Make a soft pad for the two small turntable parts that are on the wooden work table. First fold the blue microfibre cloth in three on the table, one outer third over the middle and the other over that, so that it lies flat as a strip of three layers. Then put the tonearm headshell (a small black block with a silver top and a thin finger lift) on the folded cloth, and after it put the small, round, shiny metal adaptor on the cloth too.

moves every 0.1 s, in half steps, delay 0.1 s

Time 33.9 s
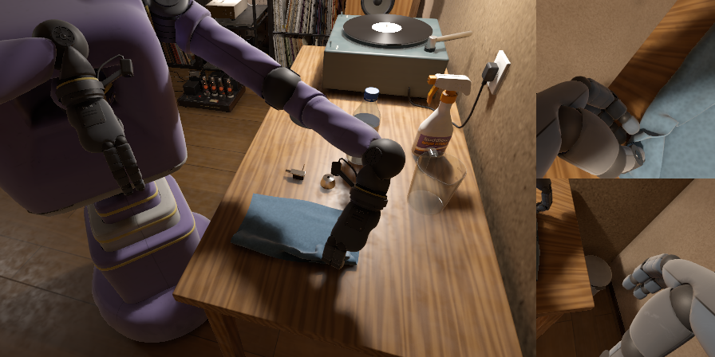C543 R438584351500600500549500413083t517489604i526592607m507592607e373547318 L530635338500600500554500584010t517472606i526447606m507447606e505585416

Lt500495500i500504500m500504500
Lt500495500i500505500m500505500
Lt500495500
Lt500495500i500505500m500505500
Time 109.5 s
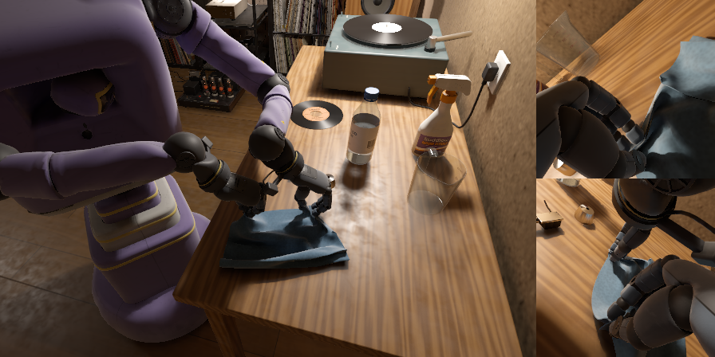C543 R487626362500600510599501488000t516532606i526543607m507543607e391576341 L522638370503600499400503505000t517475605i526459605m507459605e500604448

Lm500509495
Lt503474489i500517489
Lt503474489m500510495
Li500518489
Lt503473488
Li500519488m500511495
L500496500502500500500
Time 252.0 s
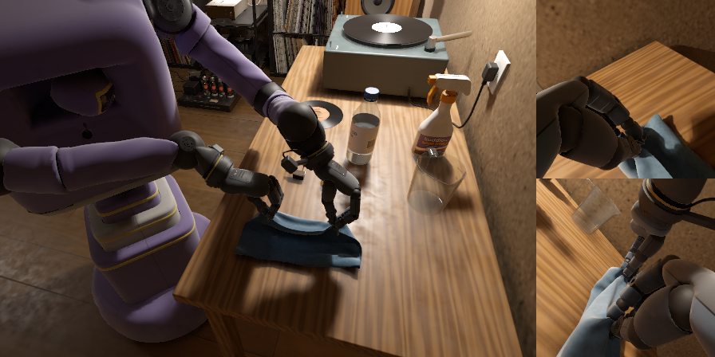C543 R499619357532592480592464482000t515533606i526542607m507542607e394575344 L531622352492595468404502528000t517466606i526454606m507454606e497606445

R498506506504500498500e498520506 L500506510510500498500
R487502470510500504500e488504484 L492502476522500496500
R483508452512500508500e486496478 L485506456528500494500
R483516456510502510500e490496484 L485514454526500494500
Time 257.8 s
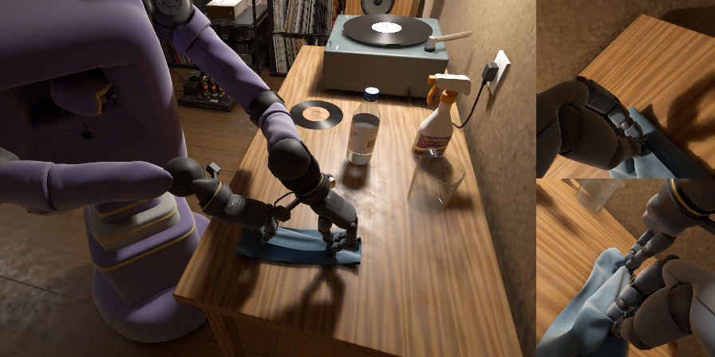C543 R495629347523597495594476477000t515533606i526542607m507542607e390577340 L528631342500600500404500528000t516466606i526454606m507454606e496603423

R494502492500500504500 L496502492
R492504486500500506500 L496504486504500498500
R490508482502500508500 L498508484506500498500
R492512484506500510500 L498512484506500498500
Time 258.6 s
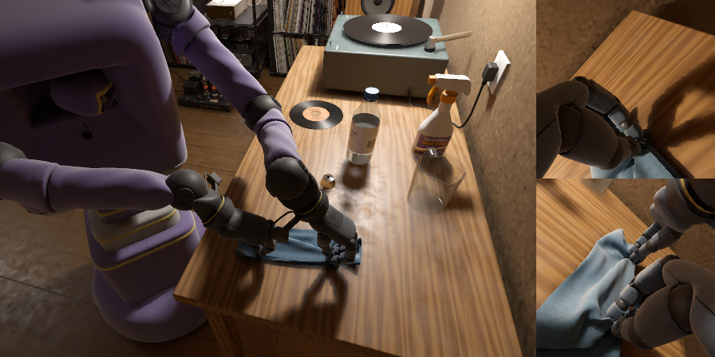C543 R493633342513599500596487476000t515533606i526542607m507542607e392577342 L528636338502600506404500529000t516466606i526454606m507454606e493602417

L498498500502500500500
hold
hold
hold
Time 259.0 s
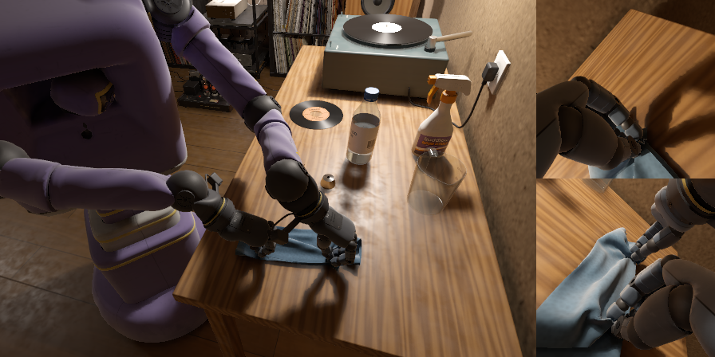C543 R493634342513599500596488476000t515533606i526542607m507542607e392577343 L528636337502600507404500529000t516466606i526454606m507454606e493602416

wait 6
R494498500 L498496498
R492498496 L498496496
R492498492500500502500 L496498492
R492498490 L496498492
R492498492 L496498492
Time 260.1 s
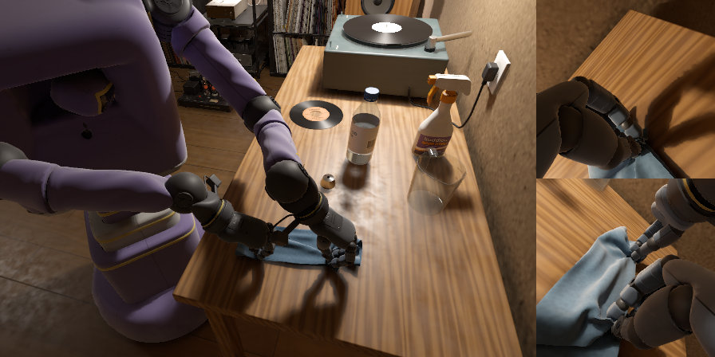C543 R493634340512599500596489476000t515533606i526542607m507542607e392577342 L527636336502600507404500529000t516466606i526454606m507454606e493602415

R494498494
L498496498
R494498502500500502500 L498496500
hold
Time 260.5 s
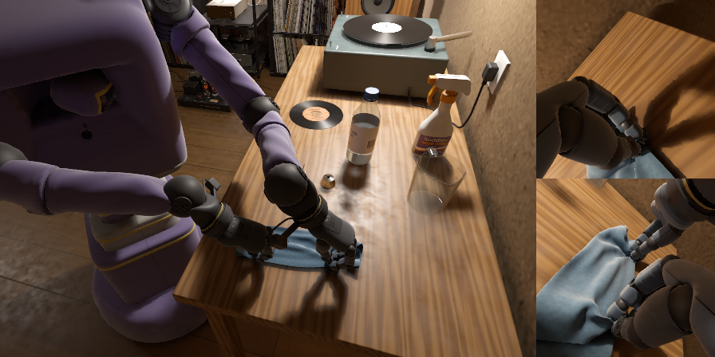C543 R492634339512599500596489476000t515533606i526542607m507542607e392577342 L527637335502600507404500529000t516466606i526454606m507454606e493602414

hold
R496496502
hold
L500496500498500500500
R496498502 L500500502498496504500
R496502502 L498502504498492510500
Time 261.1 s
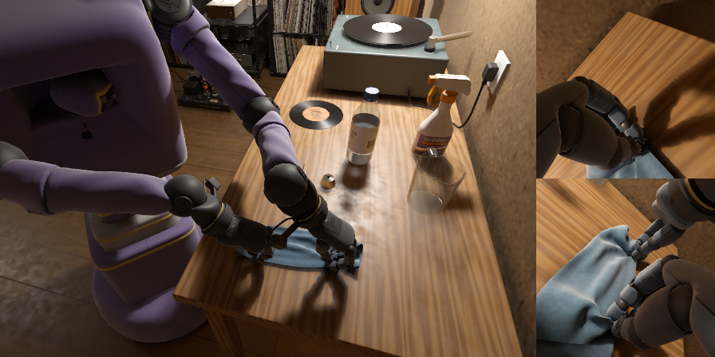C543 R492634339511599500596489476000t515533606i526542607m507542607e392577342 L527637335501600506404499528000t516466606i526454606m507454606e492602414

R498504504502500500500 L498504502498492514500
R498502504 L498504502500492514500
R496502502 L496504502500494508500
L496504502
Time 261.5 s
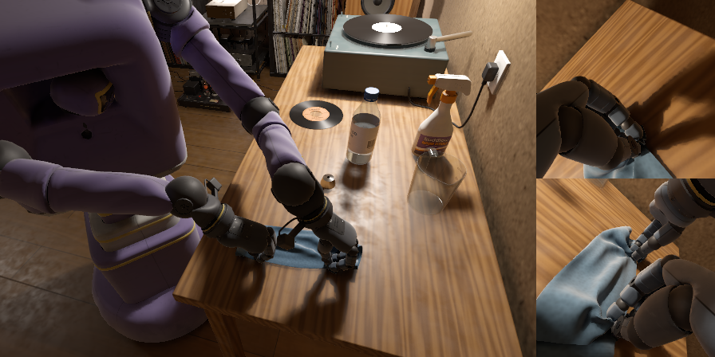C543 R493635340511599501597490476000t515533606i526542607m507542607e392577343 L527638336492599505403491522000t516466606i526454606m507454606e492601413

hold
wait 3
Rt505529485 Lt504471485i500518489
R490502504t504518491i500490493m500497497 L504502500t503482492i500509494m500502498
R482500506t502497499i500511500m500510500 L512502500t501506499i500490499m500488500
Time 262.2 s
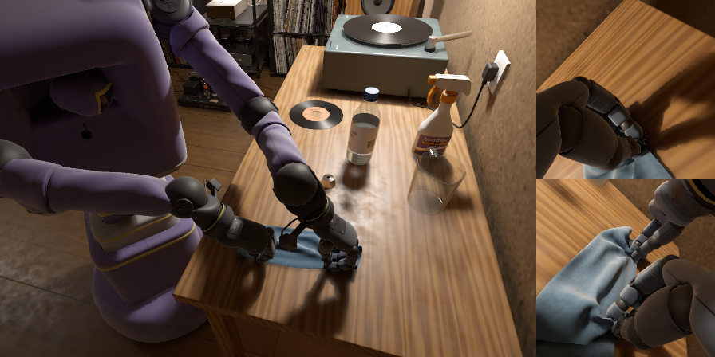C543 R493635340511599501597489476000t515533606i526542607m507542607e392577343 L527638336491599505403490522000t516466606i526454606m507454606e492601413

R478500504t502482500i500522500m500525501 L516502500t500522500i500478500m500477500
R478500504t502477501i500520500m500520500 L520500500t500524500i500475501m500476501
R480498506t501474500i500520499m500515499 L518500500500500500500t500523499m500477501
R482498506t501478499i500509499m500508499 L518502500t500510499i500489501m500482500
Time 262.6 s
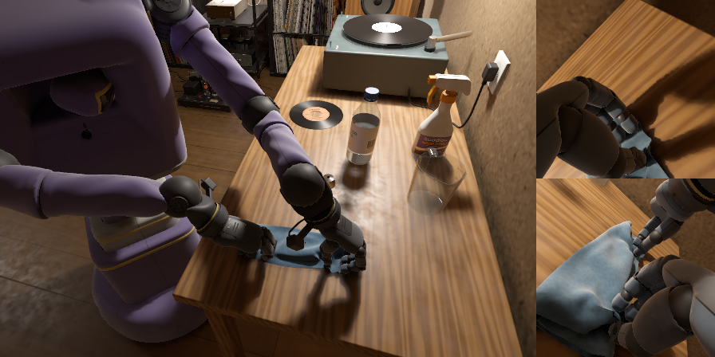C543 R489635341511599501596489476025t517523605i526562607m507562607e389577338 L531638335491599505403490522032t516485606i526438606m507438606e493599411

R486500504t500481499i500504500 Lt500502499i500493501m500485500
Rt500484499 L504504502t500498500i500494501m500486500
Rt500494500 Li500497501m500489500
Rt500499501
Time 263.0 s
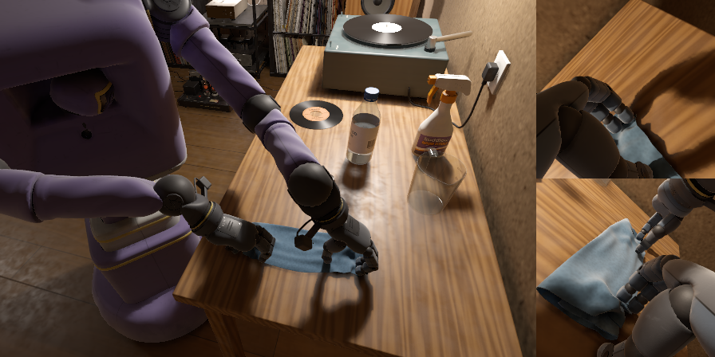C543 R487635341511599501597490476049t517504604i526568606m507568606e387578337 L533638335492600505403491522047t517491605i526428606m507428606e493599411

Rt499503501 Li500500502m500492501
Rt499505501 Lt500496500i500502501m500498501
Rt499505500 Lt500492499i500506500m500503500
Rt499506500 Lt501487499i500509499m500505500
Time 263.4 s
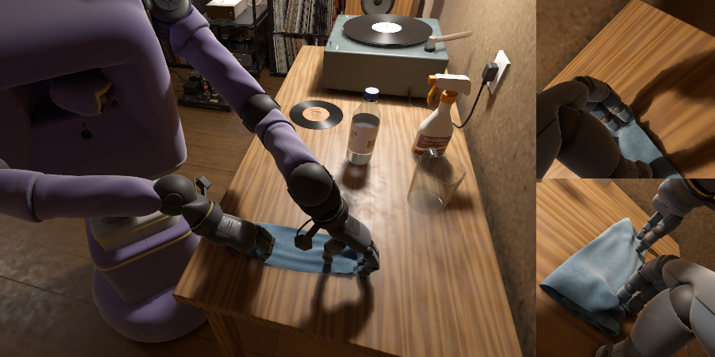C543 R487635341511599501597490476047t517506605i526568606m507568606e387578337 L533637335492600505403491522046t517488605i526427606m507427606e493599411

R498494500t499507500 Lt501488499i500510499m500505500
R498484500t499508500 Lt500493499i500507499m500504500
R504474500t500505500 Lt500498500i500505500m500502500
R514472498498500496500t500501500 Lt500501500i500503500
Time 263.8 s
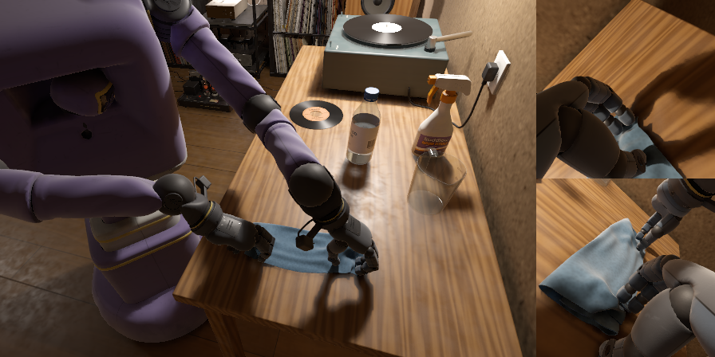C543 R487634341511599501597490476040t516513605i526568606m507568606e387576336 L534638335492600505403491522027t517477604i526434606m507434606e493599411

R526476496498500494500 Lt500503501m500500501
R532482493498500492500 Li500501501m500500501
R534490493498500492500
R528502496498500494500
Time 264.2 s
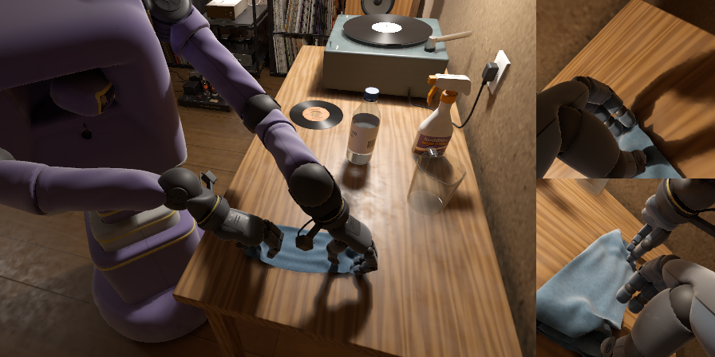C543 R494630340515599500596486476040t516513605i526568606m507568606e392575342 L534638335492600505403491522028t517479605i526435606m507435606e493599411

R514508498e519514538 Lt500501500
R502504500e506514520
hold
Lt500501500
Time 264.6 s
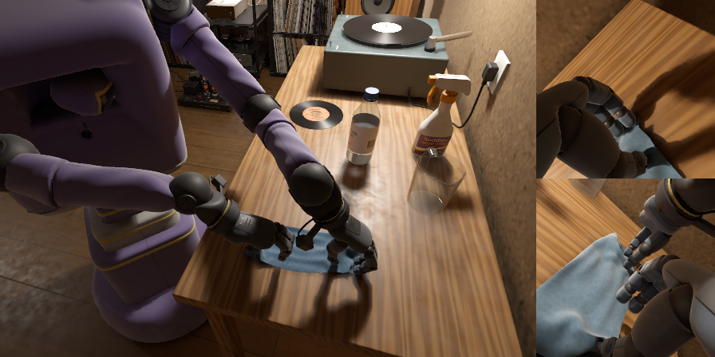C543 R497631339516599500596484476040t516513605i526568606m507568606e394577346 L534638335492600505403491522029t517480605i526435606m507435606e493599411

hold
hold
hold
R496496502
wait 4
R494498502
R490500504
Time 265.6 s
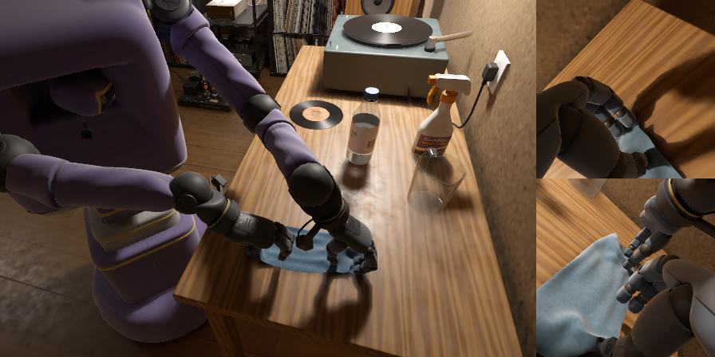C543 R497631339517599499596484476040t516513605i526568606m507568606e394577346 L534638335492600505403491522030t517480605i526435606m507435606e493599411

R484502504
R482502504
R482500504
R482500506
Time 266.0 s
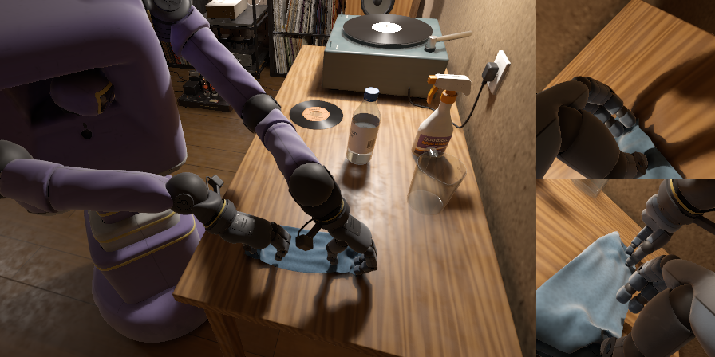C543 R495632340517599499596484476040t516513605i526568606m507568606e391578342 L534638335492600505403491522030t517480605i526435606m507435606e493599411

R484500504
R490502502
hold
hold
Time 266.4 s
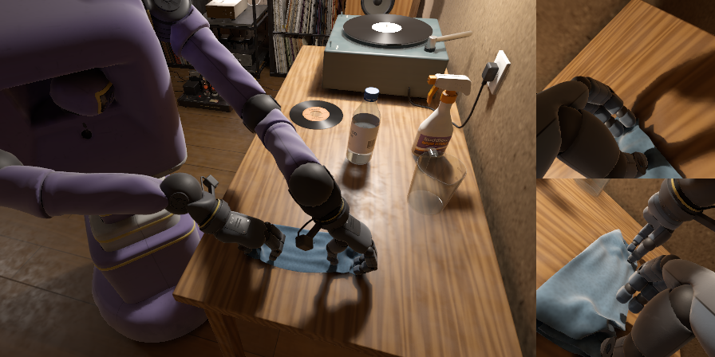C543 R493633340517599499596484476040t516513605i526568606m507568606e390579340 L534638335492600505403491522030t517480605i526435606m507435606e493599411

hold
R496496500500500498500
R496490500502498492500
R498486500504496486500
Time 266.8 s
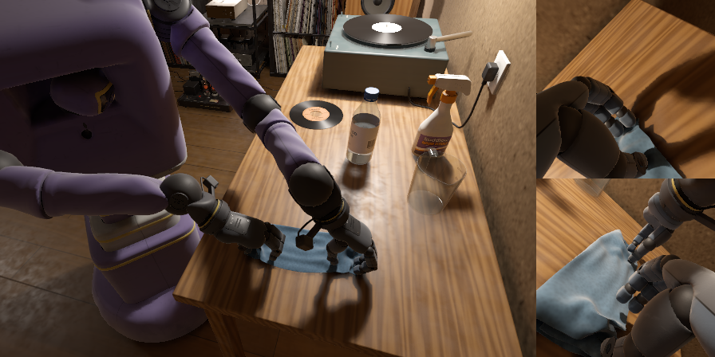C543 R493632340519598500595482477040t516513605i526568606m507568606e389579339 L534638335492600505403491522030t517480605i526435606m507435606e493599411

R502486498504496484500
R506490498504496484500
R508500498
R508510498500500496500
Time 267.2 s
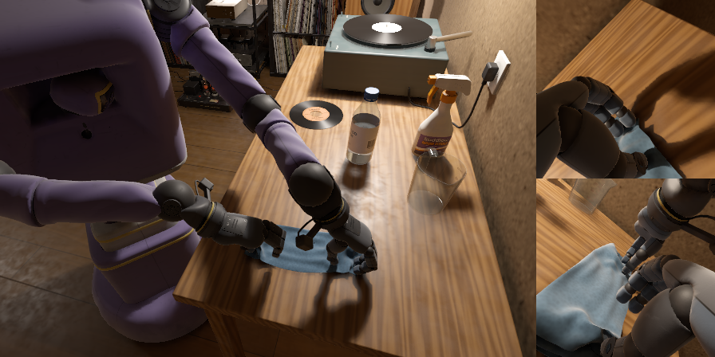C543 R495631339529596503594473478040t516513605i526568606m507568606e387581338 L534638335492600505403491522030t517480605i526435606m507435606e493599411

R504510502e508512520
R498508502
hold
R498498500500500500500
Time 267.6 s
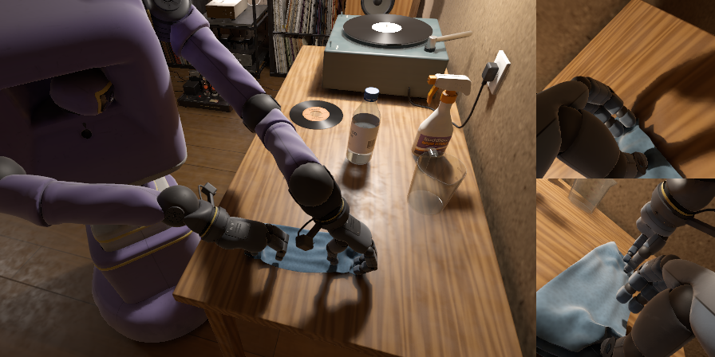C543 R496633339529596503594472478040t516513605i526568606m507568606e388582341 L534638335492600505403491522030t517480605i526435606m507435606e493598411

hold
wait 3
R496498502
R496500502
hold
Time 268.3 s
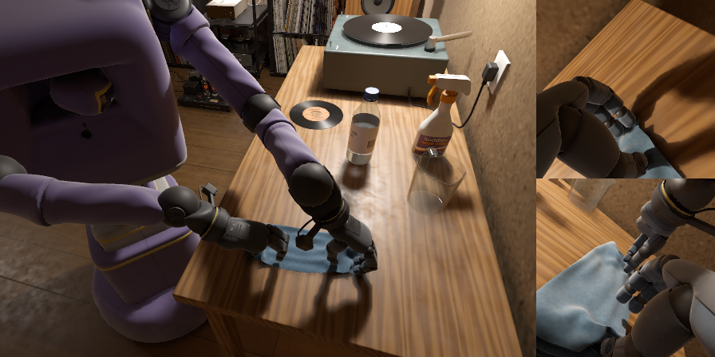C543 R496633339529596503594472478040t516513605i526568606m507568606e388582341 L534638335492600505403491522030t517480605i526435606m507435606e493598411

R496500502
R492502502
R486502504t500500501
R484502504
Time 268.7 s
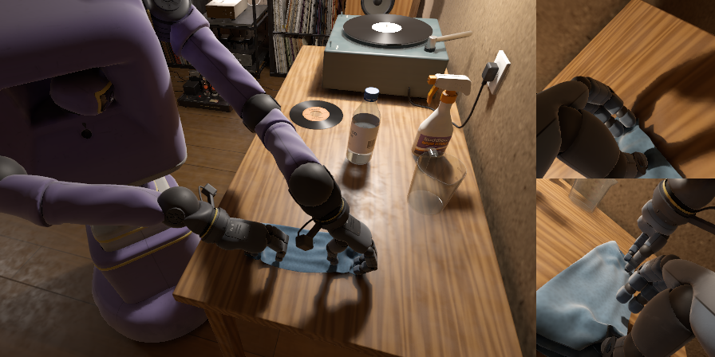C543 R495634340529596503594472478038t517515605i526568606m507568606e387583340 L534638335492600505403491522030t517480605i526435606m507435606e493598411

R482502506t500498501
R482504506t500496500
R484504504t500495500
R488504504t500494500
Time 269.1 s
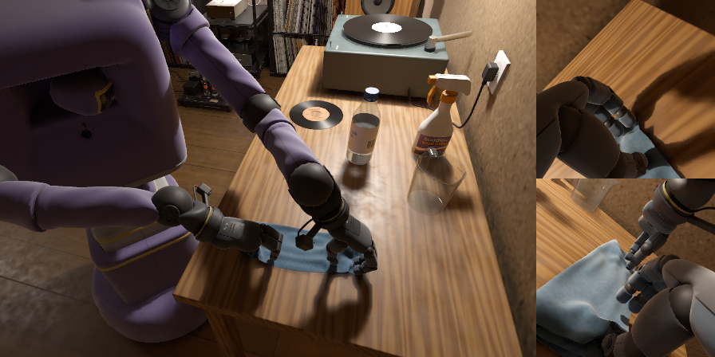C543 R492634340529596503594472478036t517517605i526568606m507568606e385584338 L534638335492600505403491522030t517480605i526435606m507435606e493598411

Rt500492501
Rt500491501
Rt500490501
Li500499500
Rt500490500
Rt500489500 L496504502
Rt500489500 L500504500
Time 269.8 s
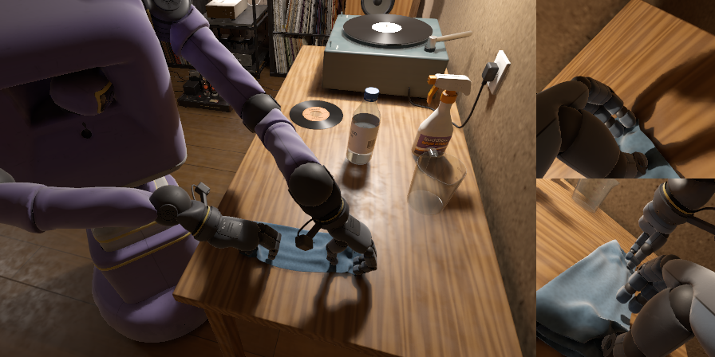C543 R492634341529596503594472478037t517515606i526568606m507568606e384584338 L534638335492600505403491522029t517480605i526436606m507436606e493598411

Rt500489500 L506504500
Rt500489500 L510504500
L512504498i500498501
Rt499489500 L512502498m500497501
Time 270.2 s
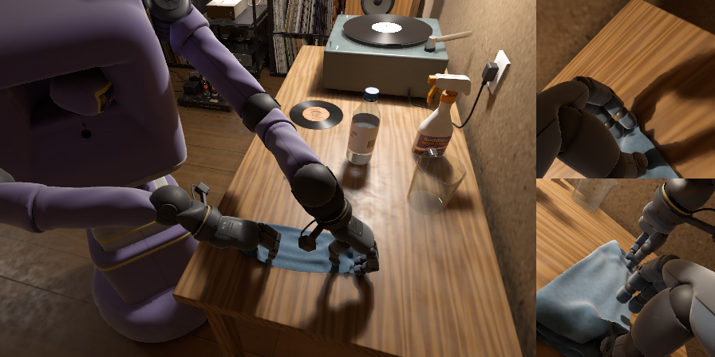C543 R492634341529596503594472478039t517514605i526568606m507568606e384584338 L535638334491599505403490522026t517481605i526439605m507439605e493597410

L512502500
L508504500
Rt499489500 L502504502t500499500
Li500496501
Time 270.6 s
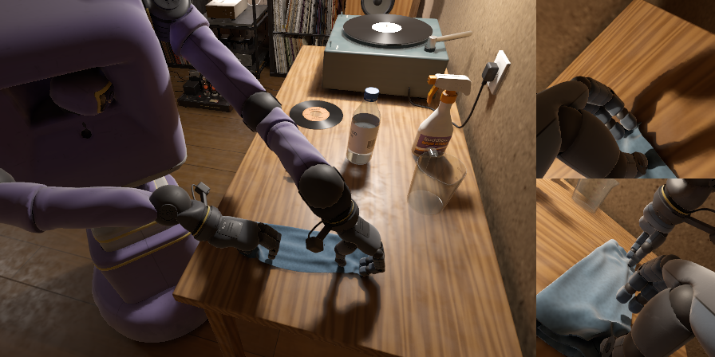C543 R492633341529596503594472478040t517512606i526568606m507568606e384584338 L537638334491599505403490522024t517480605i526440605m507440605e494596409

hold
Lm500496501
hold
R496504500 L498502502
R496494500 L498492504
R494480500 L496478504
R486460500 L490462504498502498500i500498501
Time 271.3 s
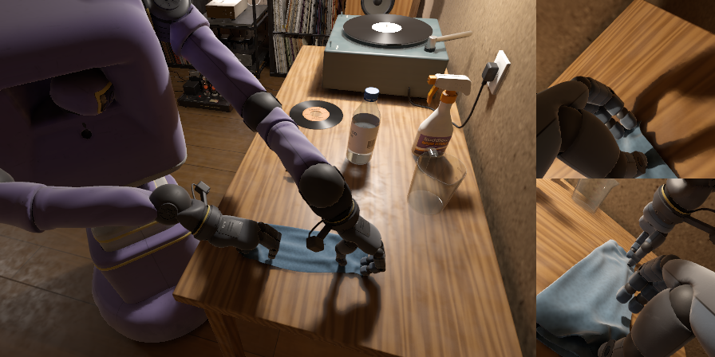C543 R492632340529596503594473478048t516505606i526568606m507568606e384584337 L538636334491599506403490522027t517480605i526437606m507437606e494596409

R476444500t500503500 L484446504496504496500
R464444499t501508500 L480444508494506492500t500510500i500494500m500494500
R498500502t501509500 L498498502500500500500
hold
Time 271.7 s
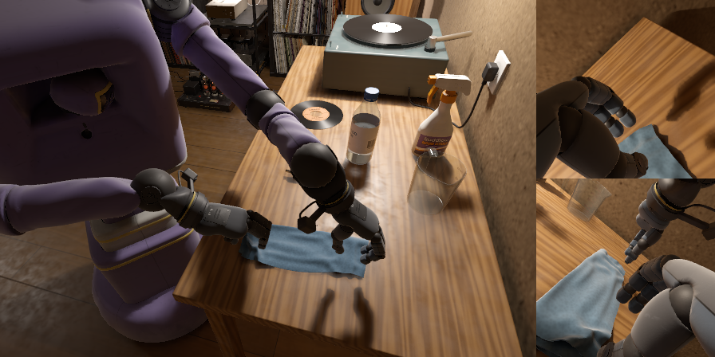C543 R488625340529596502593472478044t517509606i526568606m507568606e380581332 L536629335494600503403493524038t517486605i526432606m507432606e495596412

hold
R496494498
hold
Lt500502500i500498500m500498500
